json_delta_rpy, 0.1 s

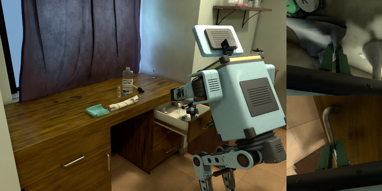R 295 -84 570, 68 22 -70, 66 22 71, 10. L 411 -31 554, -48 18 -86, 17 -94 -29, 8. Base. Camera -811 1135 1399, 82 -46 -36, -48 -88 4

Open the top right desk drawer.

{"right": {"grip": 0.00}, "left": {"position": {"x": 0.6, "y": -0.3, "z": -0.4}, "rotation": {"roll": 0.9, "pitch": 0.6, "yaw": -0.6}, "grip": 0.06}}
